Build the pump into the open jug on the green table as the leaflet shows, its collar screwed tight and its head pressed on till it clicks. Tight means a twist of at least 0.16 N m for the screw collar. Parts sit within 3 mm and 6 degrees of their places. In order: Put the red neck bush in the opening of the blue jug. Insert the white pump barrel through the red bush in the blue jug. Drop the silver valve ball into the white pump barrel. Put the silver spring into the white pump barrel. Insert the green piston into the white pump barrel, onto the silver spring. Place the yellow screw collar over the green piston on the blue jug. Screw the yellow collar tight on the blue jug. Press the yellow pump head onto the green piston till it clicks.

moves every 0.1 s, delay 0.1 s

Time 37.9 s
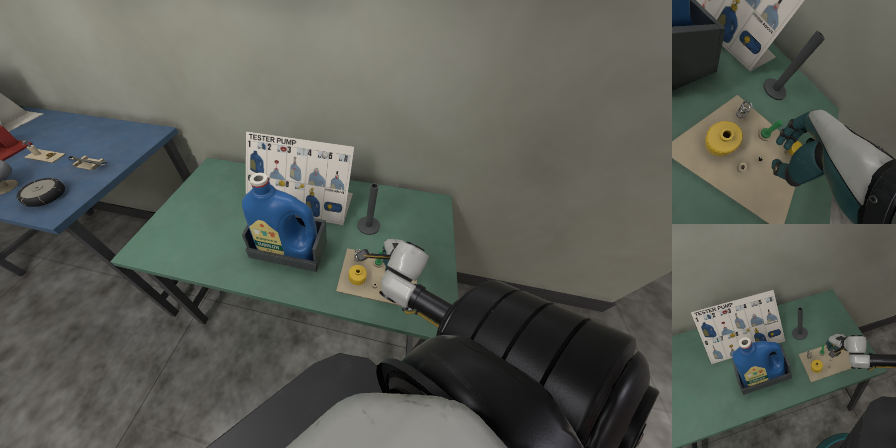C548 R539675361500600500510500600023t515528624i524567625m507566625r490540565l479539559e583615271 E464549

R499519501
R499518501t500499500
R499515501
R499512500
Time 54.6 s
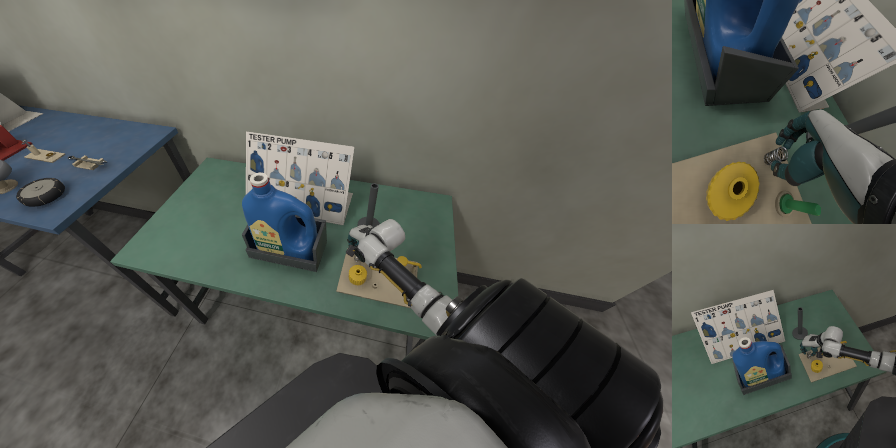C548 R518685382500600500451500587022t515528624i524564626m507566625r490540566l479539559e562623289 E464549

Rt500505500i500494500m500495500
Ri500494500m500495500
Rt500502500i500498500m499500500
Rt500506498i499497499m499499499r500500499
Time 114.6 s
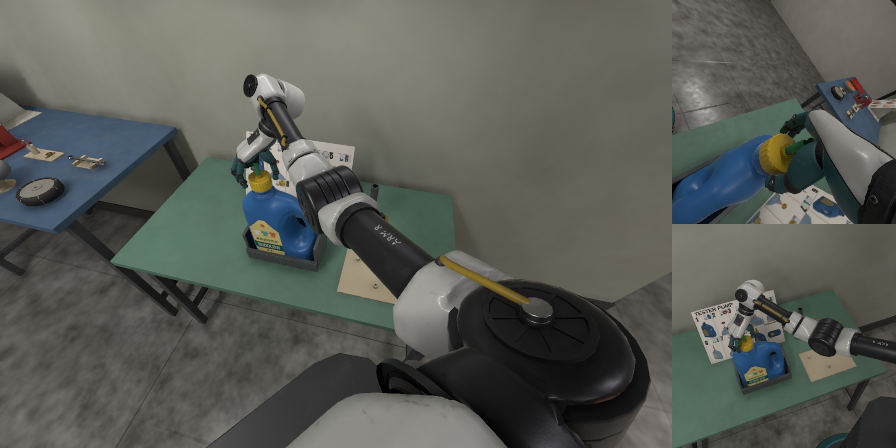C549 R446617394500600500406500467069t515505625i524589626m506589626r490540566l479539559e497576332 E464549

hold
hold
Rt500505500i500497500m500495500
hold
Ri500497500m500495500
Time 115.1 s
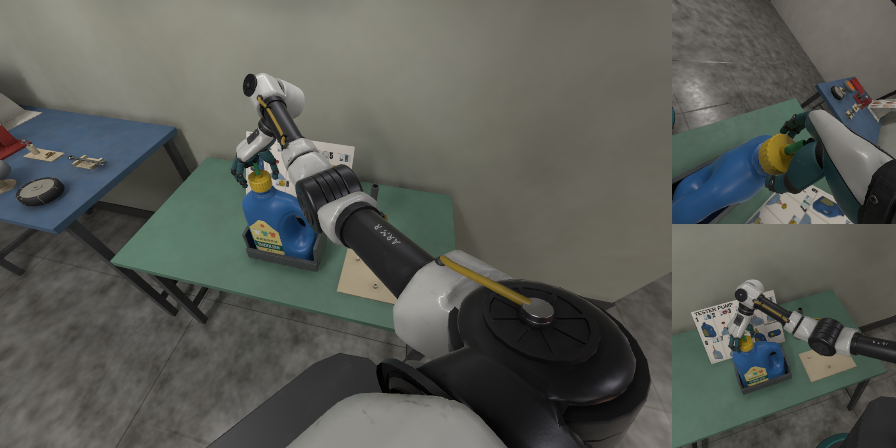C549 R446617394500600500406500467065t515507625i524587626m506586626r490540566l479539559e497575332 E464549

Rt500504500i500497500m500495500
Rt500504500i500497500m500495500
Rt500504500i500497500m500494500
Rt500499500i500496500m500499500
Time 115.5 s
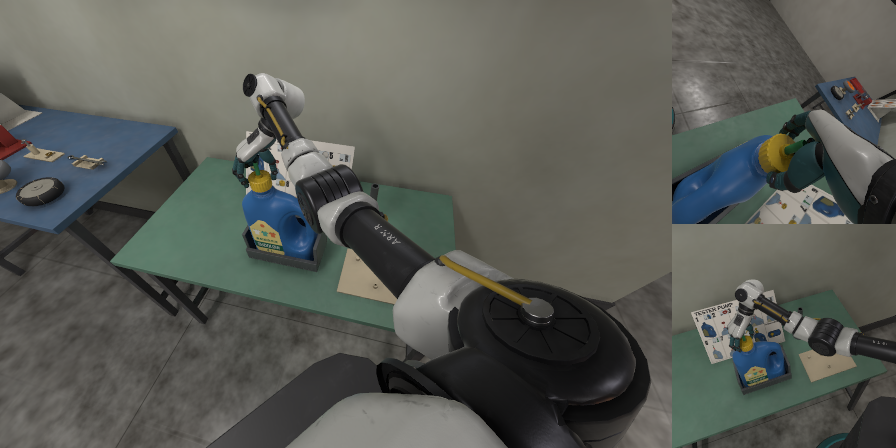C549 R446617394500600500406500467056t515510625i524583626m506581626r490540566l479539559e497575332 E464549

Ri500496500m500500499
R500498498500504500500i500496500
R501499498500511500500t500503500i500499499m500497499
R501499499501521500500t500510499i500497499m500494499r500500499l500500499
R500499499501531500500t501516498i499494499m500492498r500500497l500500497
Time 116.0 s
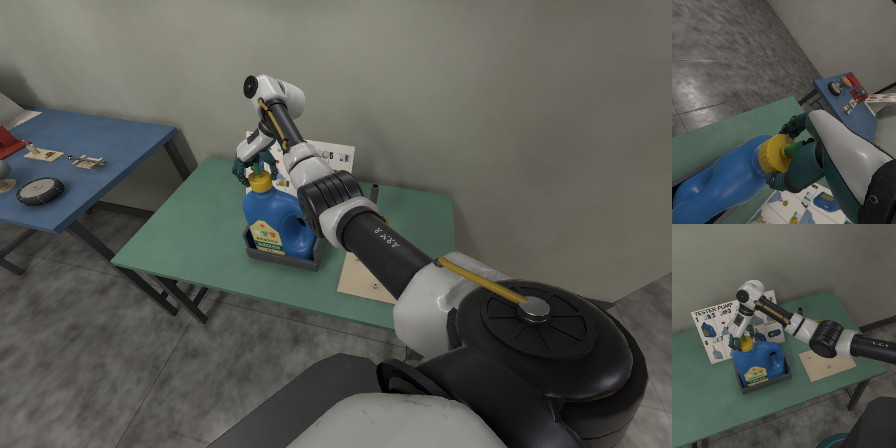C549 R446617394501600500402501478056t515510624i524580625m506581625r490540566l479539559e499584330 E464549

R500498498500538500500t501517498i499491499m500490498
R500498498500544500500t501518498i499490499m500489498r500500497l501500497
R500499499500550500500r500500497l501501498
R500498499500552500500r500500497l501501498
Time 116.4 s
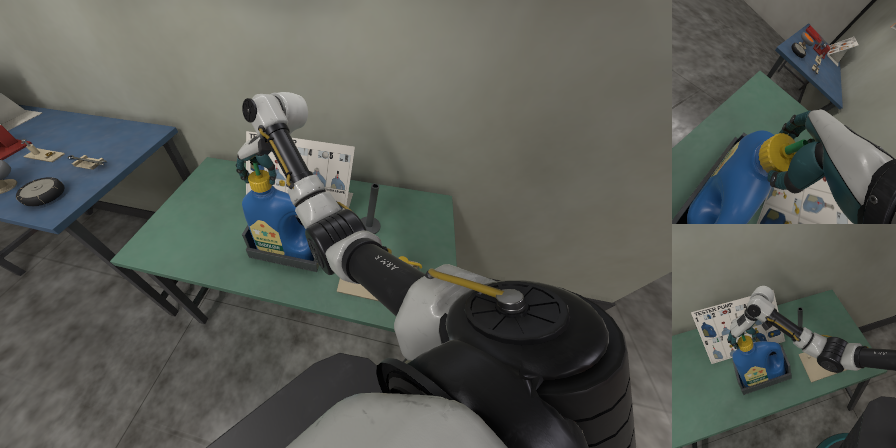C549 R446617394500600500407500538053t515512624i524580625m506580625r490540562l479539556e499599319 E464549

R500498499501553500500t502518498r500500497l500500498
R500498499501554499500
R500498499500554499500r500501497l500500498
R500498499500554499500
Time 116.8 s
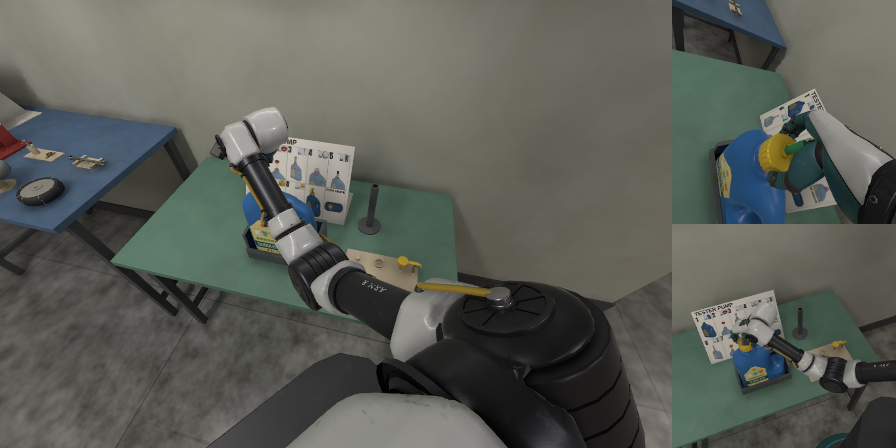C548 R446617395500600500462500593053t515512624i524579625m506579625r491540559l479540554e489602309 E464549

R500498498500554499500
R500498498500551499500r499501499l500501499
R500498498500549499500
R500497498500542499500
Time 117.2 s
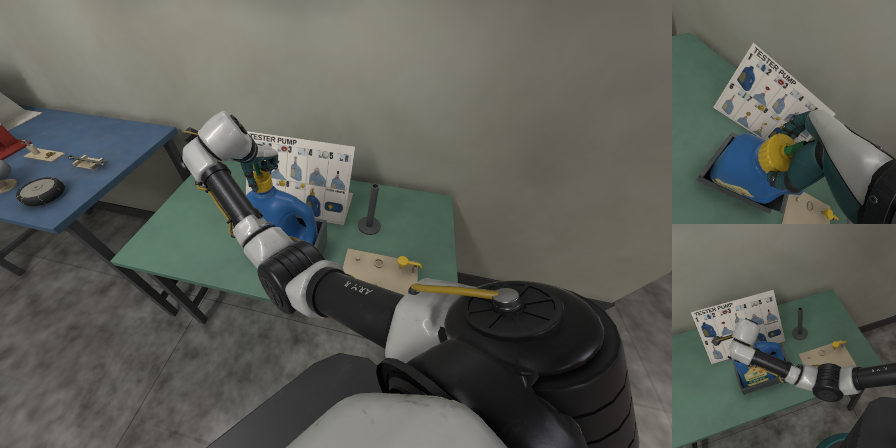C548 R447617395499600500531501595053t515511624i524579625m506579625r490541557l479540552e482595308 E464549

R500497499500533499500r500501499l500501499
R500497499500522499500
hold
R500497498501503500500
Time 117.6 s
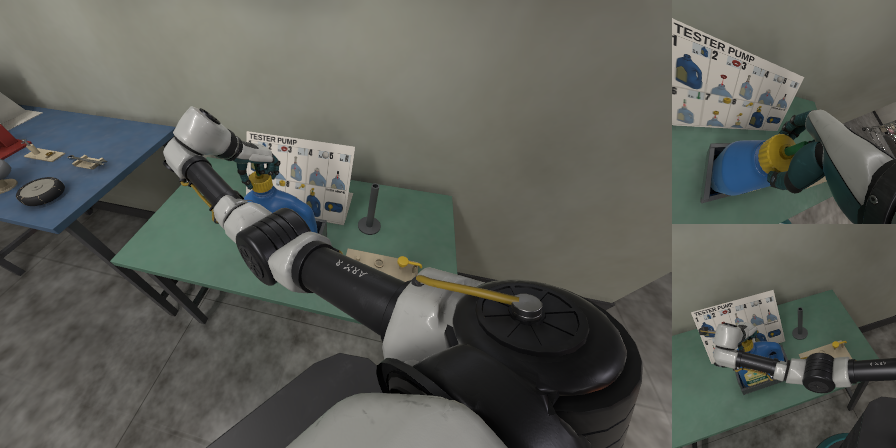C548 R447617395501600500572500569053t514511624i524579625m506579625r490542556l478542551e476581313 E464549

hold
R500497499500500500500
hold
Rt503519498r500501500
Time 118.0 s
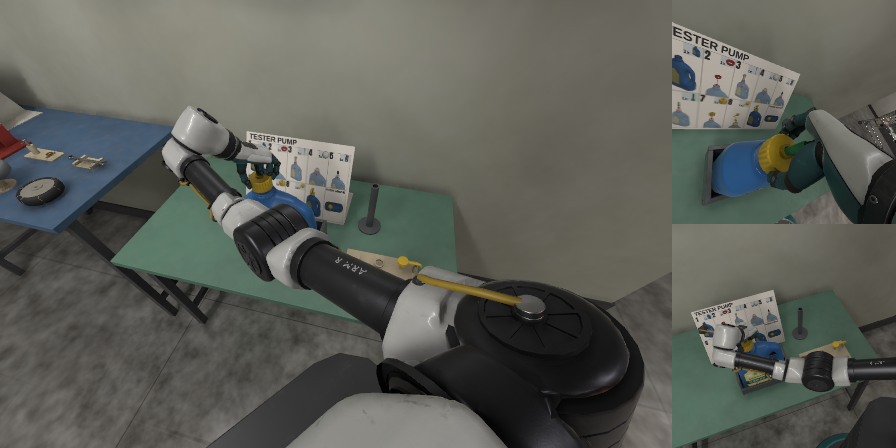C548 R447617395500600500574500567053t515511624i524579625m506579625r490542556l478542551e476580314 E464549

Rt502510499i499495500m500495499
Rt500501500i500499500m500499500r500499500
Rt500498500i500502500m500502500r500499500
Rt500497500i500504500m500504500
Rt500493500i500509500m500509500r500500502l500499501
Rt501494500r500500504l500499504
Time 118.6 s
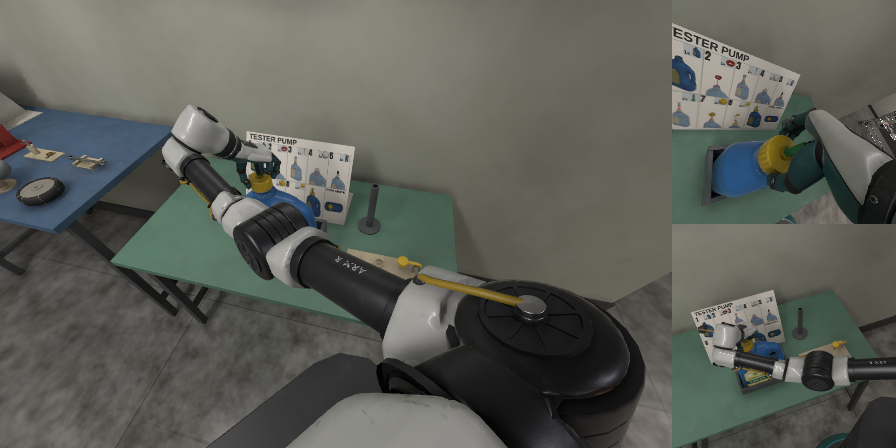C548 R447617395500600500574500567062t514506624i524584625m506584625r490542556l478541551e476580314 E464549

Rt501498500r500499503l500499503
Rr500499506l501499505
R500499497500496500500l500500503
R500499497500488500500t500501500r500500504l500500503
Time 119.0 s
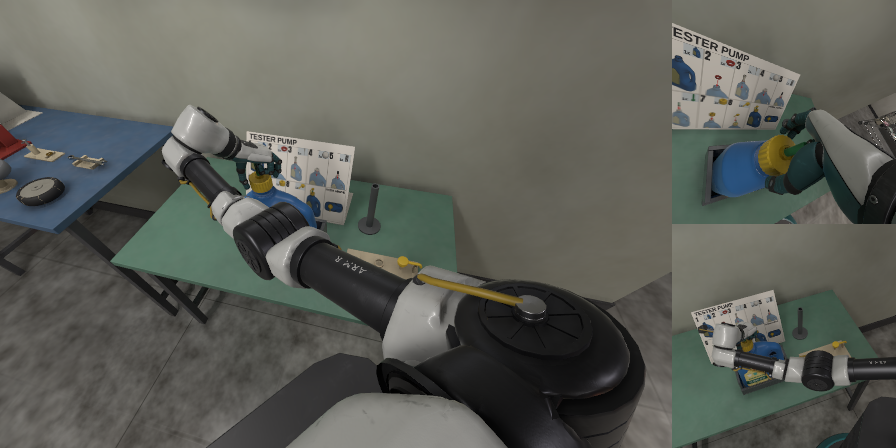C548 R447617395501600500574500568069t515504624i524589625m506588625r490540562l478540556e476580314 E464549

R500499498500478500500
R500499499500466500500r500500502l500500501
R500499499500458500500l500500501
R500499499500453500500
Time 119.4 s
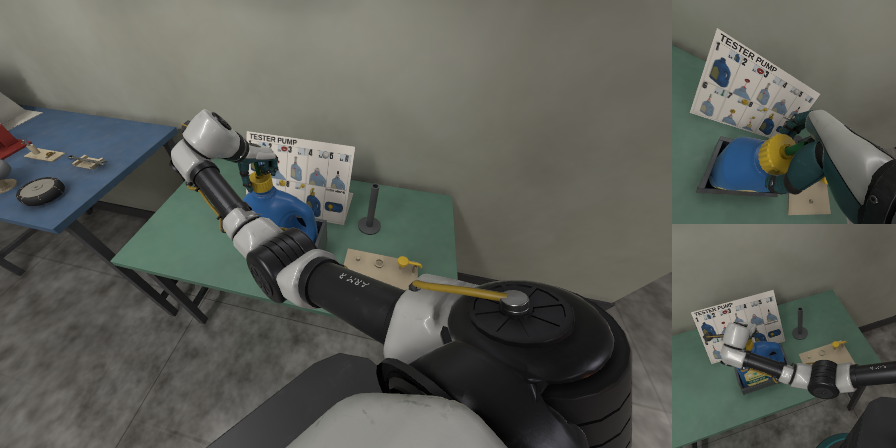C548 R447617395500600500534500594069t515505624i524589625m506588625r490540565l478540558e481594308 E464549

R500498498500449500500l501499502
R500498498500446500500
R499498499500446500500l501499501
R499498499500446501500
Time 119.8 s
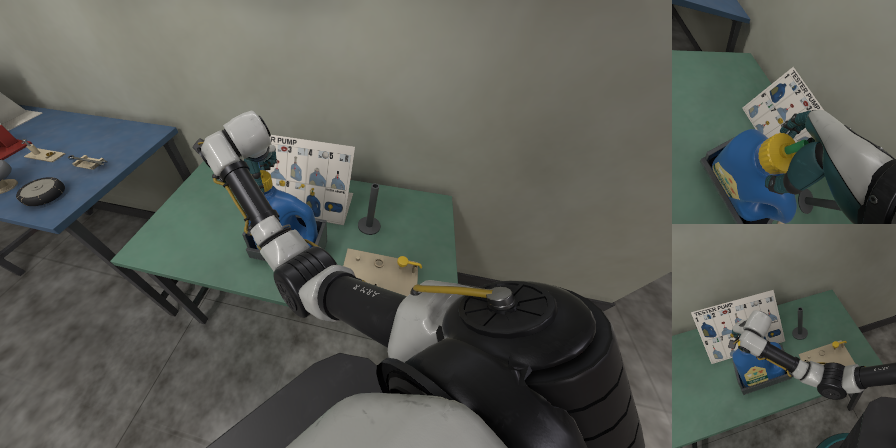C548 R446617395501600500457501590069t515505624i524589625m506588625r490540566l479539560e491602310 E464549

R499499498500447501500
R499498498500446500500
R499498498499447500500
R500497498499451501500
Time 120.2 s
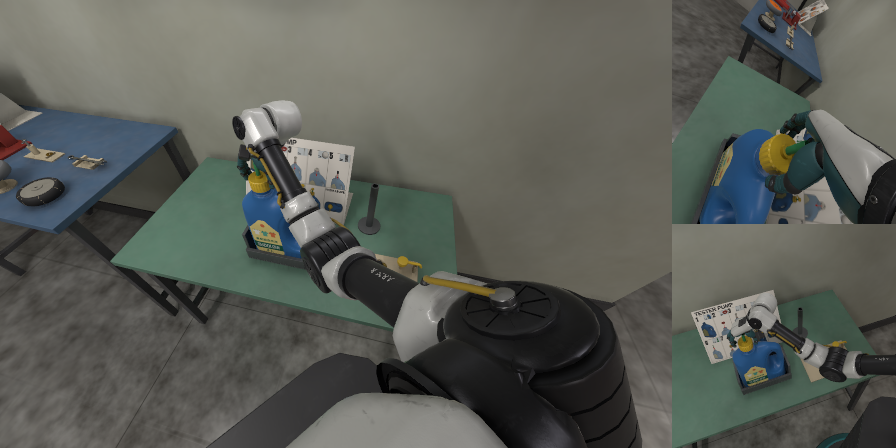C548 R446617394501600501409501541069t515505624i524589625m506588625r490540566l479539560e498600318 E464549

R500498498499455501500
R500497498499461500500
R500497497499470500500
R501497497500480500500
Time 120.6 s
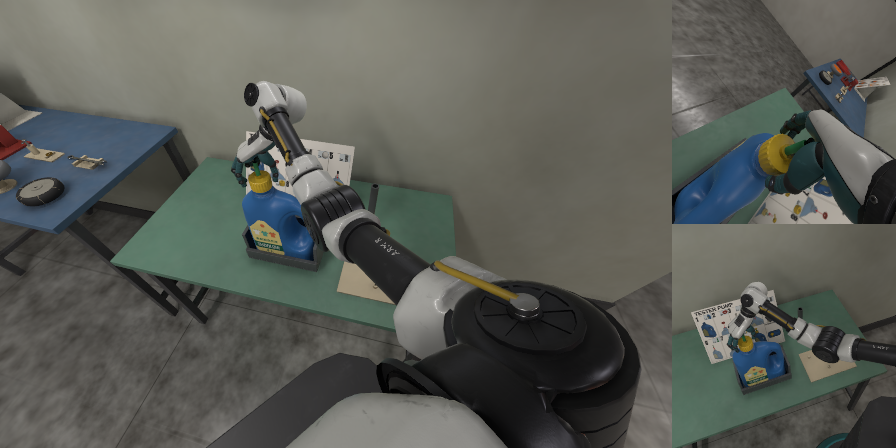C549 R446617394500600500403501475069t515505624i524589625m506588625r490540566l479539560e498580331 E464549

R501498498500491500500
hold
hold
hold
Rt500506500i500495500m500495500
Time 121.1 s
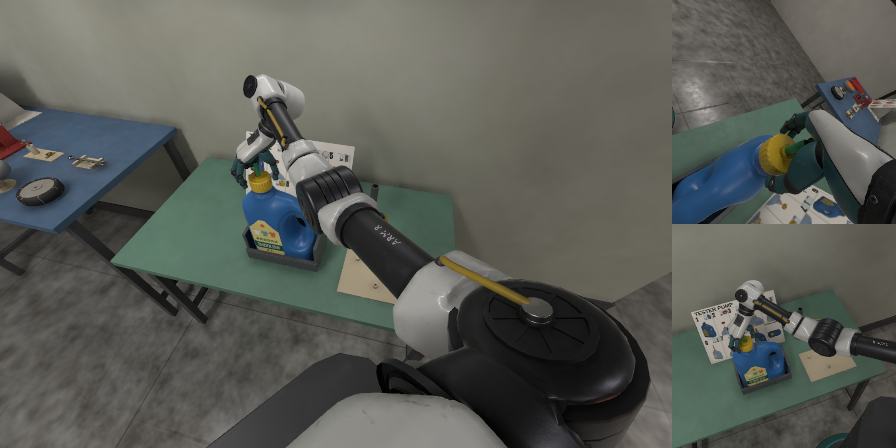C549 R446617394500600500406500467069t515505624i524589625m506588625r490540566l479539560e497576332 E464549

hold
Rt500505500i500495500m500495500
Rt500505500i500495500m500495500
Rt499500500i500495500m500495500
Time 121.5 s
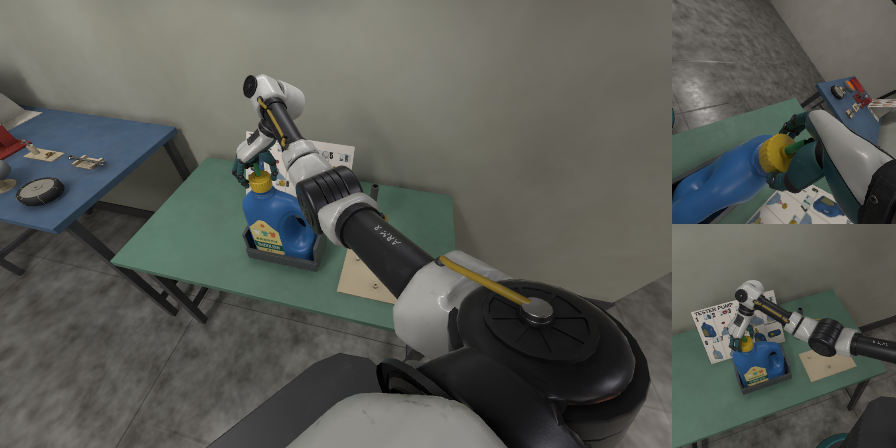C549 R446617394500600500405500467057t515510624i524582625m506582625r490540566l479539560e497576332 E464549

Rt500499500i500495500m500495500
Rt500504500i500499500m500499500
Rt501512500i499497500m500497499r500500498l500500498
Rt501519498i499494499m500494498r500500497l500500497
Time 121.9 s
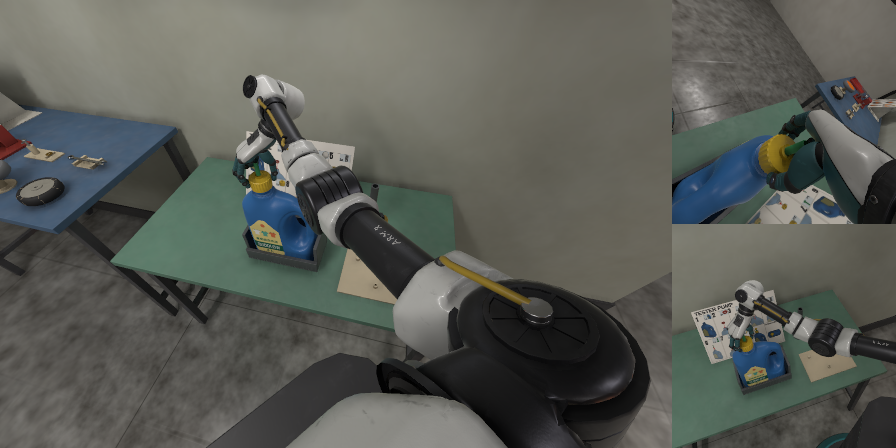C549 R446617394501600500405501467055t515510624i524580626m506580626r490540565l479539559e497576332 E464549

Rt501519498i499492499m500492498l501500497
R500498497500504500500t501519498i499490499m500491498r500500497l501501497
R500497497500512500500r500500497
R500497498500522500500l500500498
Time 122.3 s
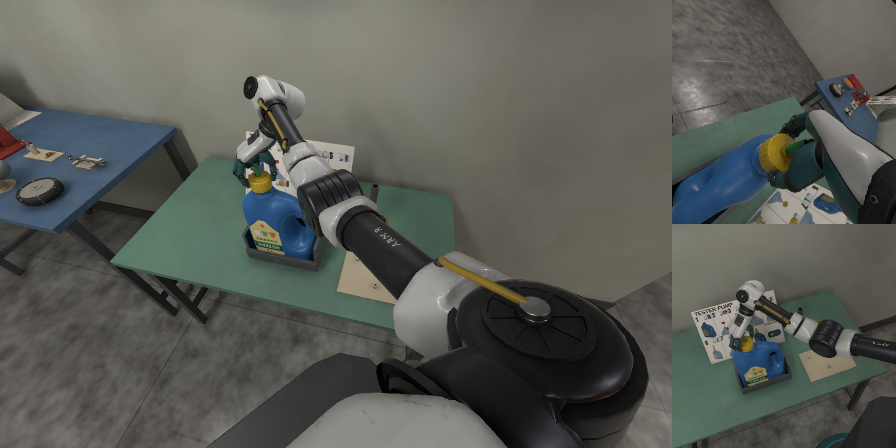C549 R446617394501600500403501475053t514512625i524580625m506580625r491540561l479540555e498581331 E464549

R500498499500532500500r500500497l500500498
R500497499501539500500
R500497498501542500500r499501497l500501498
R500498499501543500500
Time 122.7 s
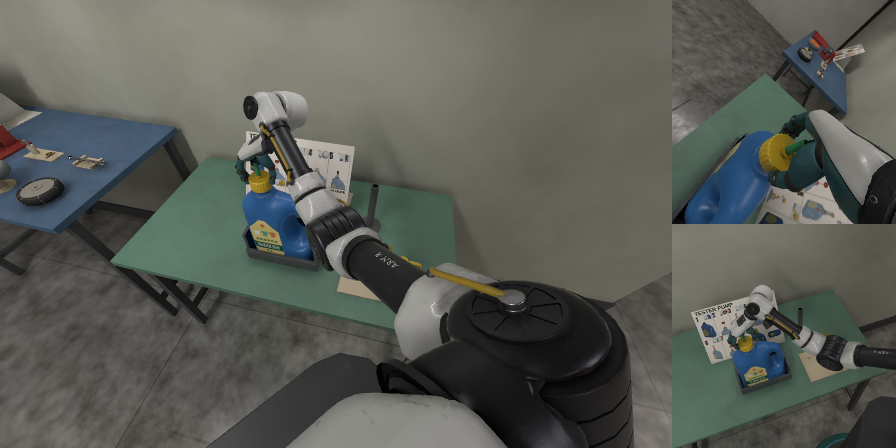C549 R446617394501600500402501521053t514512625i524580625m506581625r491540559l479540553e500593325 E464549

R500498499500544500500
R500497499500543500500t503518497m500490498r500501499l500501499
R500497499501539500500
R500497499501534500500
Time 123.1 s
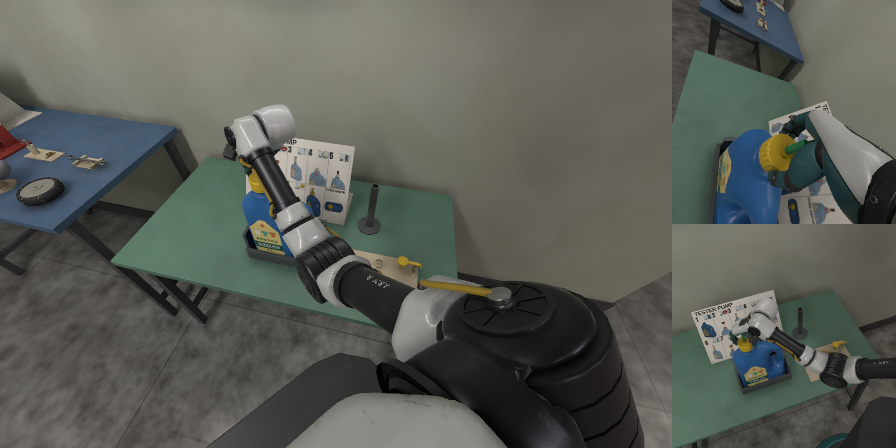C549 R446617394500600500440500580053t515512624i524580625m506580625r490542557l478541552e494603312 E464549

R500497498500528499500m500491498r500501499l500500499
R500497499500524499500
R500497499501522499500
R500497499501522500500
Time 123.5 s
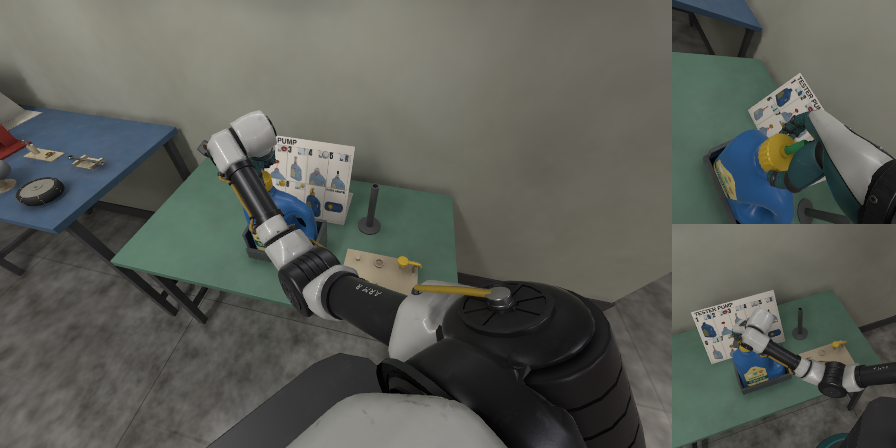C549 R447618395500600500470500596053t516512624i524580626m506580625r490542556l478541551e490603309 E464549

R500497499500522500500
R500497498500522499500
R500497498500522499500
R500497499500522500500
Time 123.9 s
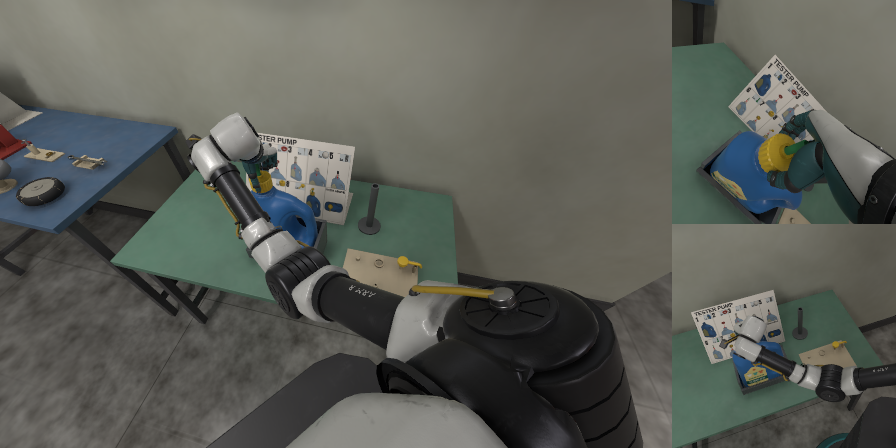C548 R447618395500600500507500600053t515512624i524580626m506580625r490542556l478541551e484599307 E464549

R500496499500522500500
R501496498500520500500
R501496498500515500500
R500498499500493500500
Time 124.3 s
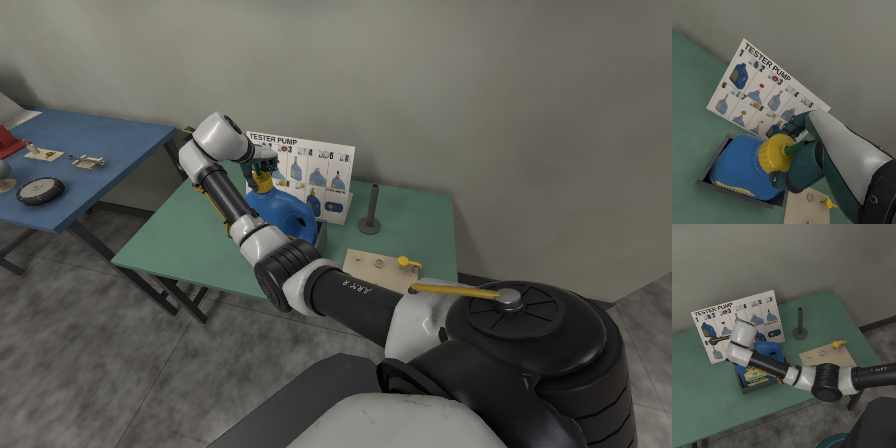C549 R447617395500600500535500594052t512512624i524580626m506580625r490542556l478541551e481595308 E464549

Rt507518498r500501500
R499498498
Rt501519498m501493499
hold
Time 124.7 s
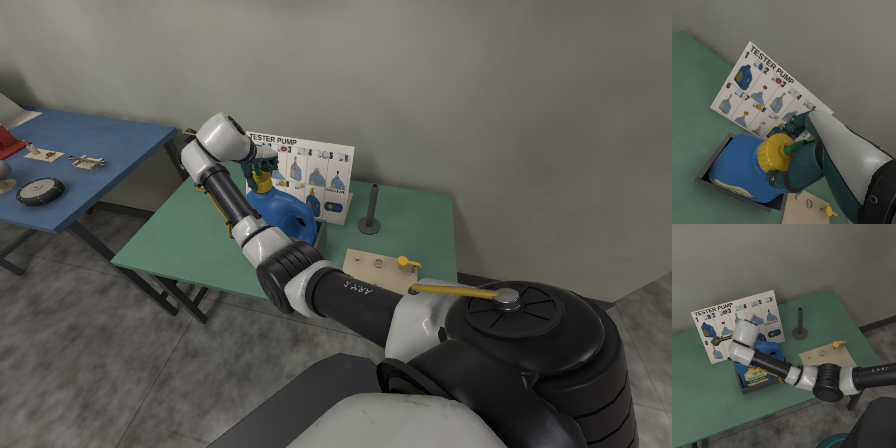C548 R447618395500600500524500597052t516512624i524580625m505579625r490543556l478541551e482596307 E464549

R498498498500504500500
R499498498500512500500
R499498498500513500500
hold
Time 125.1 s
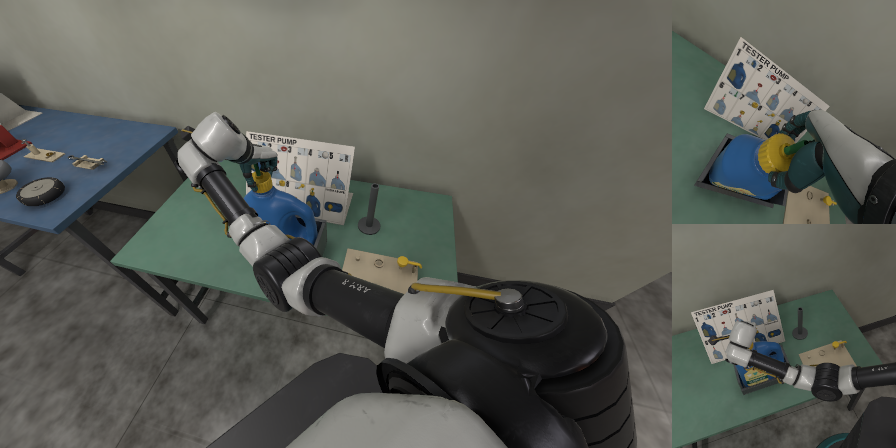C548 R447618395500600500536500593052t511512624i524579626m506580625r490543556l478541551e481594308 E464549

Rt508518498m499492498
hold
hold
Rt504509499i499496499m500496499
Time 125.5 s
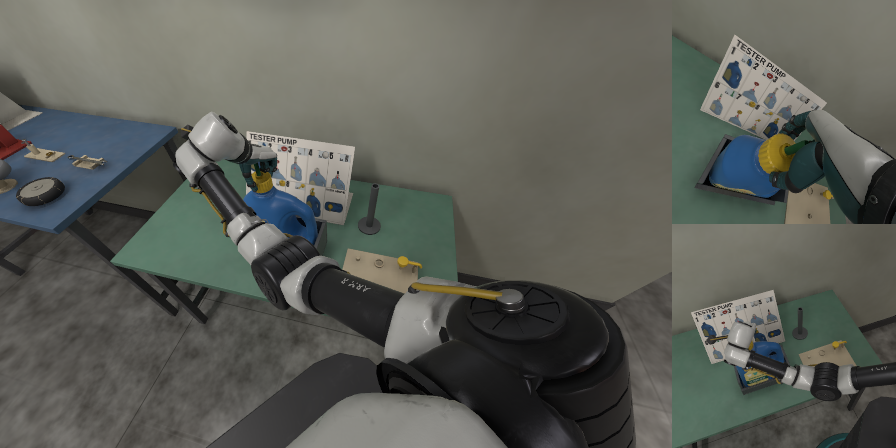C548 R447618395500600500537500593053t512512624i524580625m506580625r490543556l478541551e480594308 E464549

Rt499500500i500499500m501500500
Rt499498500i500502500m500502500
Rt499496500i500504500m500504500
R500498498500501500500t501491500i500510500m500510500r500499502l500499501
Rt503492500i499509500r500500504l501497503
Rt503496500i499505500m500505500r500499504l501498505
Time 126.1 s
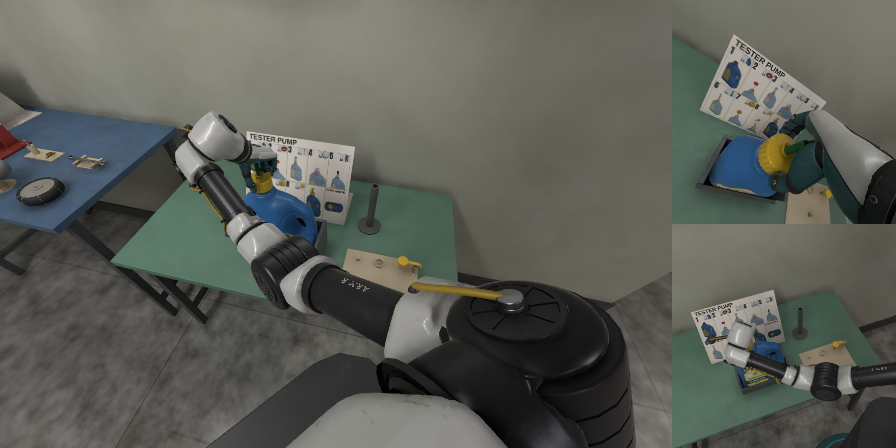C548 R447617395500600500538500592071t512504624i524589626m506589625r490542558l478540552e480594308 E464549

Rt503500500
R500493499r500497504
R500483498r500498504l500500502
R500469498r500499505
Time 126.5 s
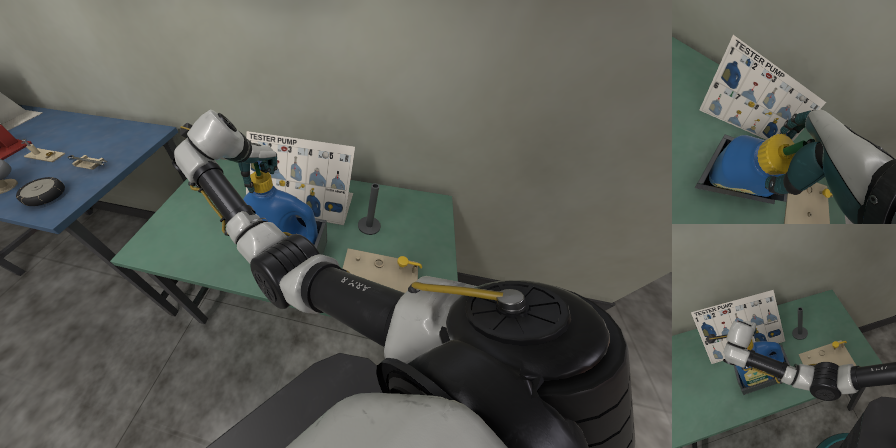C548 R447615395500600500538500592072t515504624i524590625m506590625r490540563l479539556e480593309 E464549

R500456498500499501500r500500502l500500502
R509456497500493500500r500500502
R525469493500485500500l501500502
R539487491500480500500
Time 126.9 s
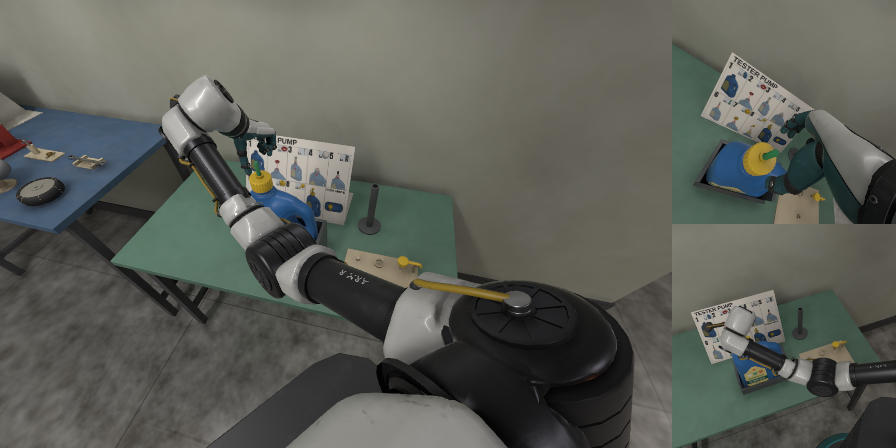C548 R452599394500600500528500596072t515504624i524590625m506590625r490540566l479539558e481591311 E464549

R549504493500477500500
R548520498500476500500
R542531503500474500500
R536538506500473499500
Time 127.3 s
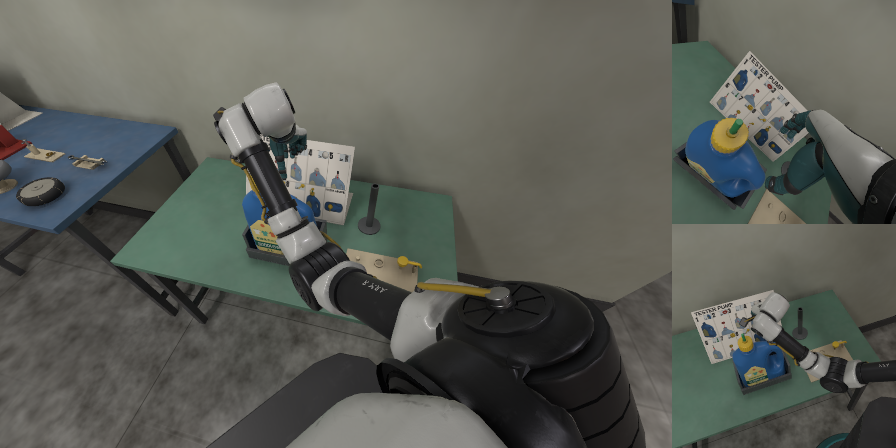C548 R471607393500600500491500600072t515504624i524590625m506590625r490540566l479539559e500607312 E464549

R533540508500472500500
R534541507500471500500
R536539504500471500500
R539537501500470501500
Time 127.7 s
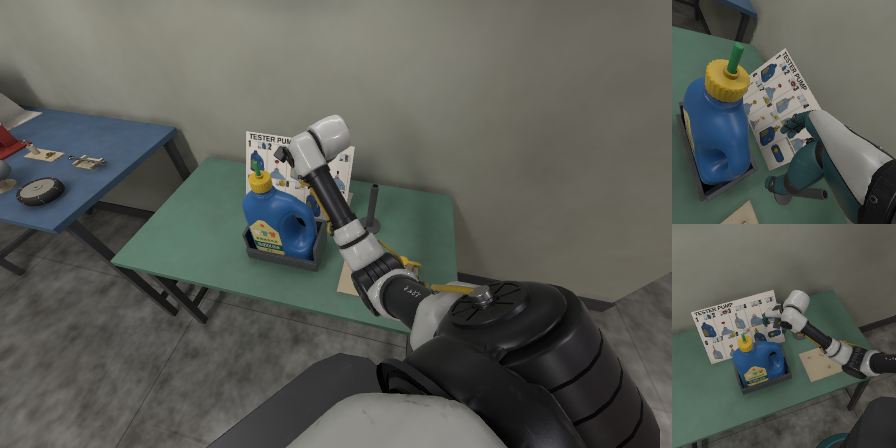C548 R486625397501600500450501587072t515504624i524590625m506590625r490540566l479539559e530615314 E464549

R543535498500469501500
R545533494500470501500
R546530490499470501500
R546526487499470501500
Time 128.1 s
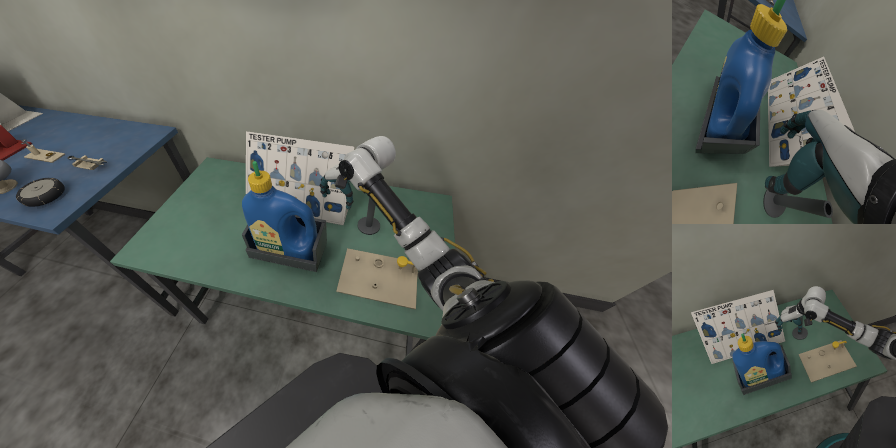C548 R505640395501600500416501555072t515504624i524590625m506590625r490540566l479539559e561608314 E464549

R545523485500471501500
R545520481500471501500
R546516478500471501500
R547513475500472501500
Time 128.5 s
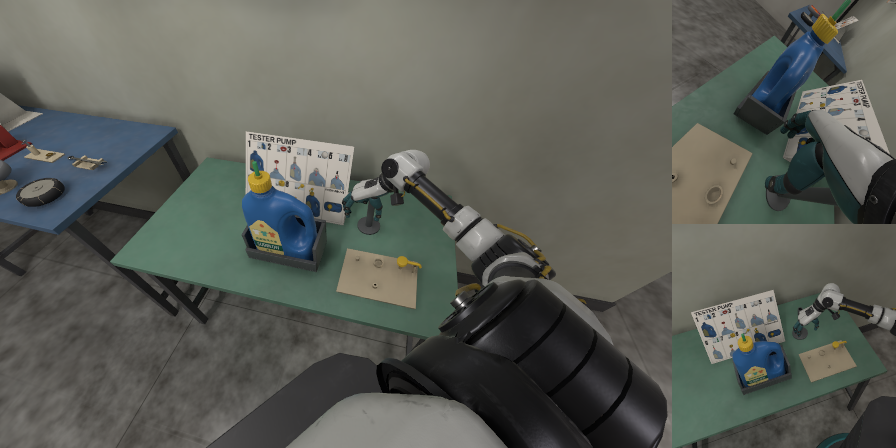C548 R524649387500600500401500513072t515504624i524590625m506590625r490540566l479539559e580595313 E464549

R547512474499474500500
R547512474499475500500
R547512473499475500500
R542518476500477499500
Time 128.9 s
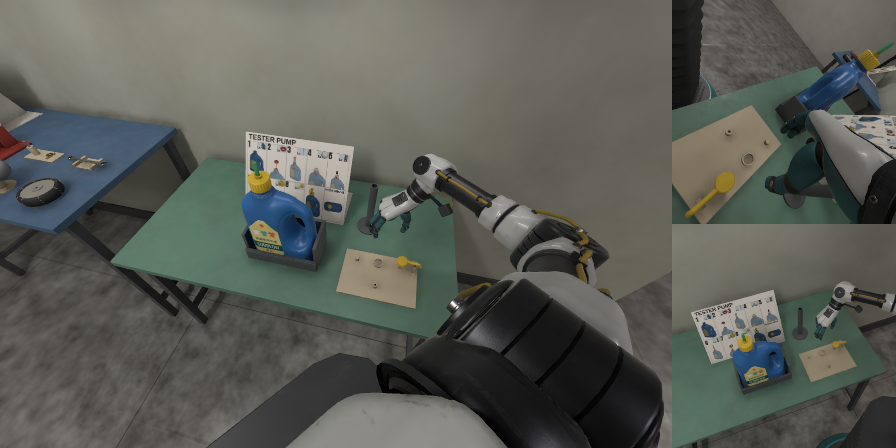C548 R542654378499600500402499479072t515504624i524590625m506590625r490540566l479539559e588587313 E464549

R533529482500480499500
R520536488499486500500
R508535495499493500500
R502531499
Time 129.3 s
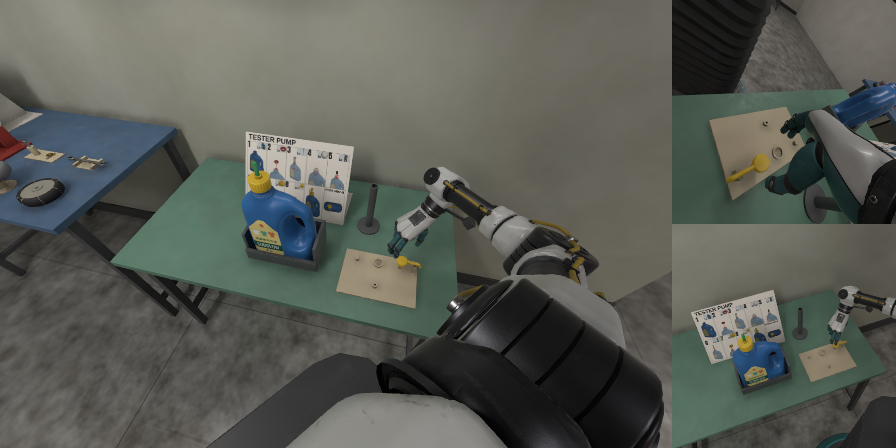C548 R554669371498600500411499454072t515504624i524590625m506590625r490540566l479539559e583594312 E464549

R499524500
R499515500
R499505499
hold
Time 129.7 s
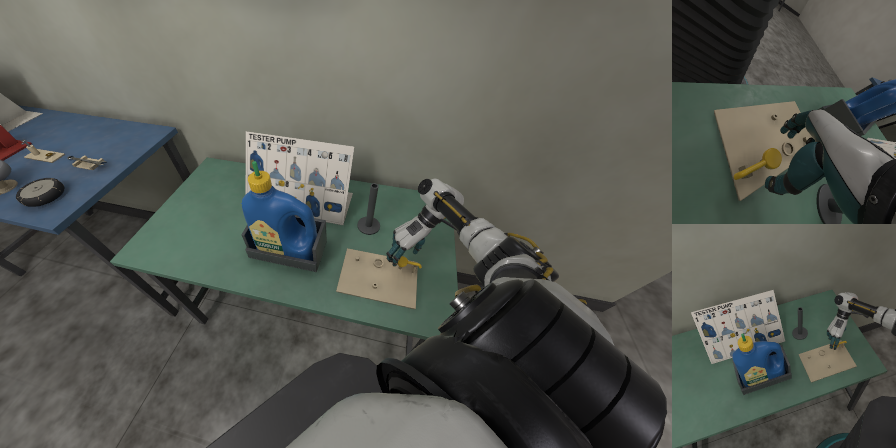C549 R555677372499600500411499454072t515504624i524590625m506590625r490540566l479539559e577599312 E464549

hold
R500498499
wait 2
R499498500
hold
